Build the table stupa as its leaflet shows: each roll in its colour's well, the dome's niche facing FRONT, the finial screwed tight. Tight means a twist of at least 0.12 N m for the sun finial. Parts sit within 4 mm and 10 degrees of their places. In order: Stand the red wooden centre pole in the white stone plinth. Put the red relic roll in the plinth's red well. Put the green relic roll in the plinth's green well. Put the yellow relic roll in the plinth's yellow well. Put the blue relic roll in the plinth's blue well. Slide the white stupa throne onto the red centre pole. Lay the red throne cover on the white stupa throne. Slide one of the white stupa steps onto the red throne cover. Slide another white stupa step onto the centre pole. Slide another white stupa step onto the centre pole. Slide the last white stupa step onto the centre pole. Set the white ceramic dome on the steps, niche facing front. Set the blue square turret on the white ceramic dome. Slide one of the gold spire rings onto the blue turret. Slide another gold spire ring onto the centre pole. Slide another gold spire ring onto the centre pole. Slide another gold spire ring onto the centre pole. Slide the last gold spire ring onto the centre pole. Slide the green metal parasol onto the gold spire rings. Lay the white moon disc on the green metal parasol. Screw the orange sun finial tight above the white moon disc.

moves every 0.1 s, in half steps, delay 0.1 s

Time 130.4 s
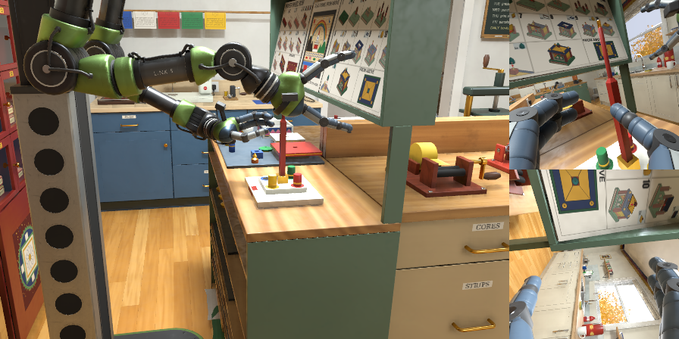C516 R548523477600495501495400500126t500425646i512574647m488574647e405512476 L509556547592479466474535410038t500528645i512473647m488473646e391514586

R500498500 L506514576552520455500t500497500i500504499m500502500
L504510578553520457500t500498501i500501500
L504506578555520460500t500496499i500503499m500503499
L501502577557520466500t500499500i500499500m500501500
L501498577560520469500
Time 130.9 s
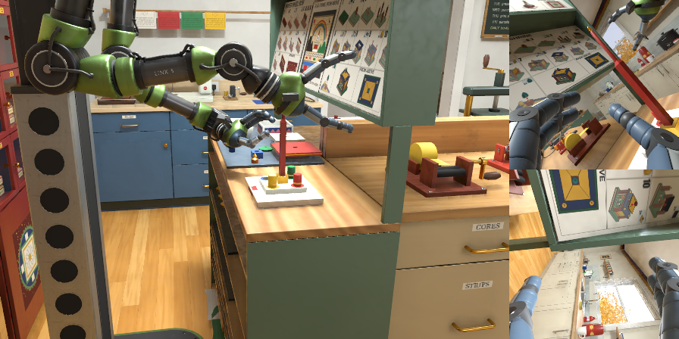C516 R548523477600495501495400500126t500425646i512574647m488574647e405512476 L510558561577468446479568430035t500527645i512475646m488474646e404517578

L500492578562520473500t500501501i500499501
L500488578563520477500
L497484578565518480500
L496484576567518486500
L492484574568518490500
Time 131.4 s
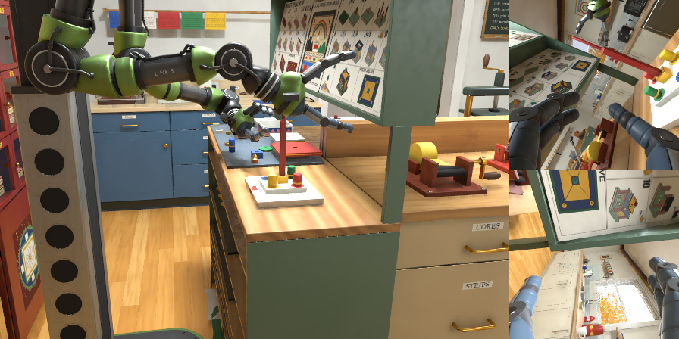C516 R548523477600495501495400500126t500425646i512574647m488574647e405512476 L510558577562481424489594468034t500526646i512475647m488475646e413518580

L486486571569516495500
L482490569570516499500
L477498565571514504500
L475504562569512508500
L473510561568508513500
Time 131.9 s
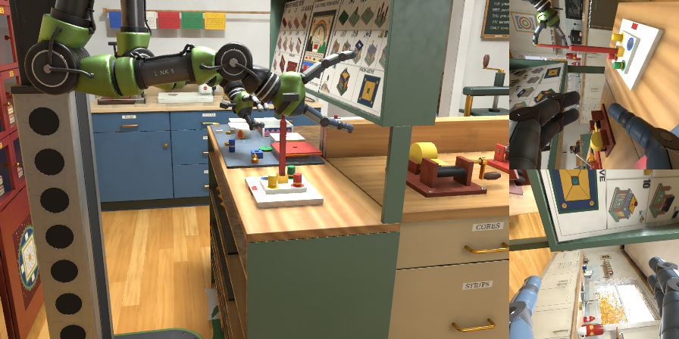C516 R548523477600495501495400500126t500425646i512574647m488574647e405512476 L506557593550523417493597522034t500526646i512475647m488475646e414518580

L471514558569506518500
L467518556568504523500
L466522551566502527500
L466524551563498530500
L465524550561496534500
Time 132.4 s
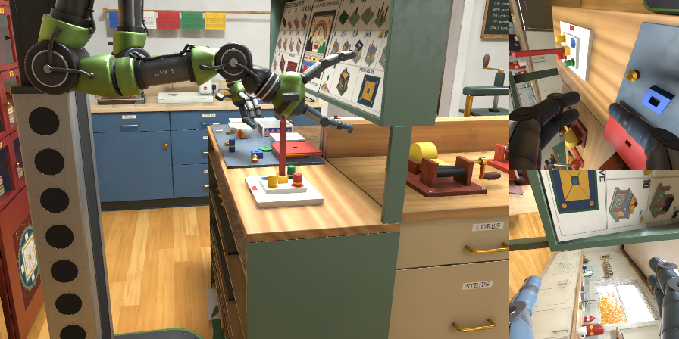C516 R548523477600495501495400500126t500425646i512574647m488574647e405512476 L500562607540566437483574566034t500526646i512475647m488475646e411518578

L465526550559492538500
L465528550558488539500
L465532550554484541500
L461536550553482543500
L456540554546480540500
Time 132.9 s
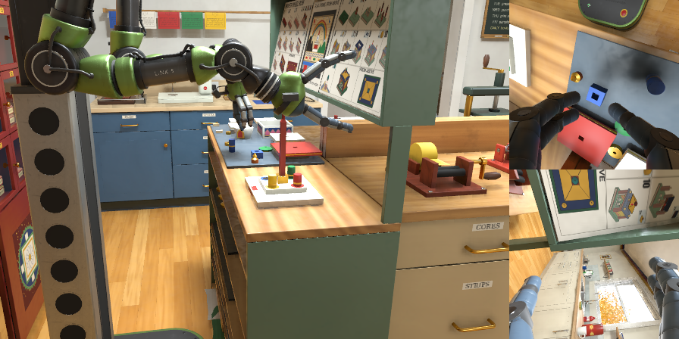C516 R548523477600495501495400500126t500425646i512574647m488574647e405512476 L492569618521594473464533587034t500526646i512475647m488475646e409518580

L451544555537482535500
L457540548524486525500
L464532538514492515500
L477520523
hold
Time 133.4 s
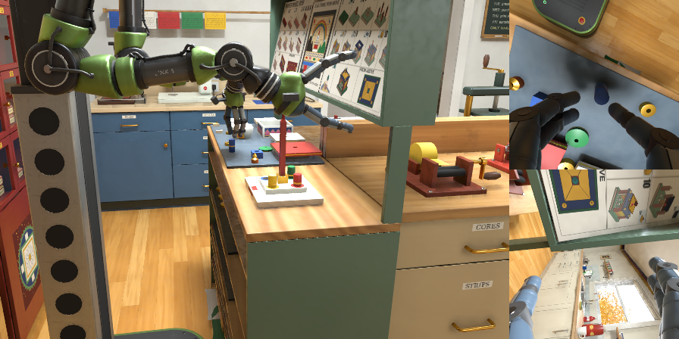C516 R548523477600495501495400500126t500425646i512574647m488574647e405512476 L483578629501600498450502586034t500526646i512475647m488475646e412518581

hold
hold
hold
L497516500
L496532501502500499500
L496540501
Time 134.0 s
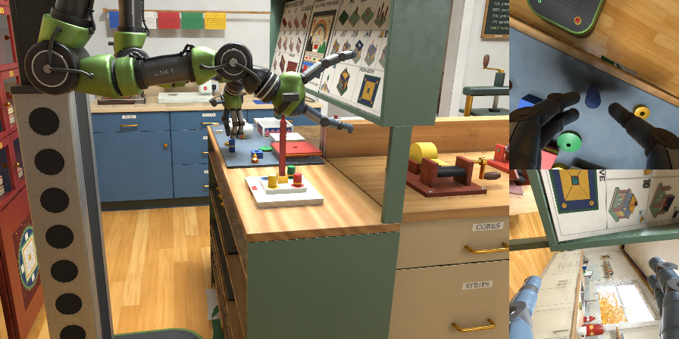C516 R548523477600495501495400500126t500425646i512574647m488574647e405512476 L482580631500600500449500586034t500526646i512475647m488475646e412518581

L497536500t500495500i500505500m500503501
L497524500t500494500i500506500m500504501
L497514500t500494500
L497506500t500494500i500506500m500506500
Lt500494500i500506500m500506500
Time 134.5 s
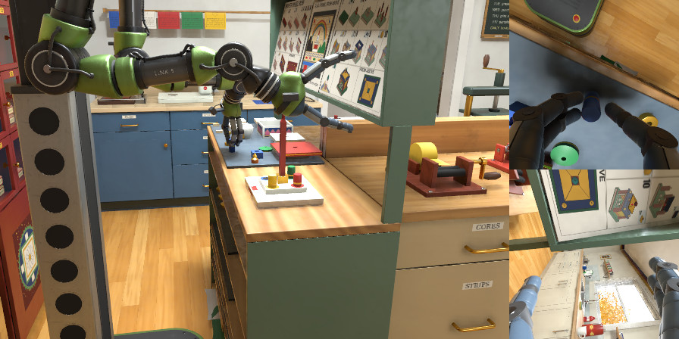C516 R548523477600495501495400500126t500425646i512574647m488574647e405512476 L481586631500600500449500586025t500521646i512480647m488478647e412518581

Lt500494500i500506500m500506500
Lt500494500i500506500m500506500
Lt500498499i500501499m500502499
Lt500494497i500505498m500506498
Lt500488494i500509496m500510496
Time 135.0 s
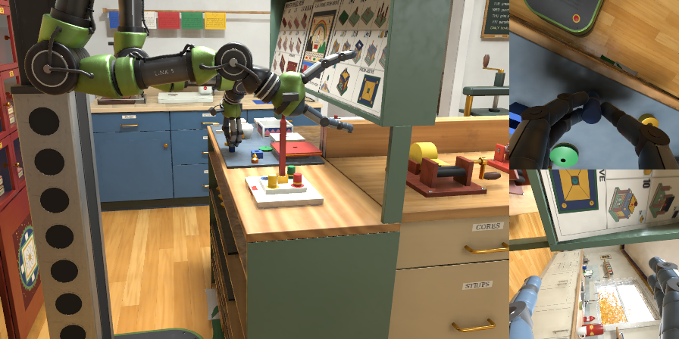C516 R548523477600495501495400500126t500425646i512574647m488574647e405512476 L481587631500600500449500586015t500516646i512485648m488483648e412518581

Lt500484493i500512495m500513495
Li500512495
Lt500487494
L499490498
L499472496
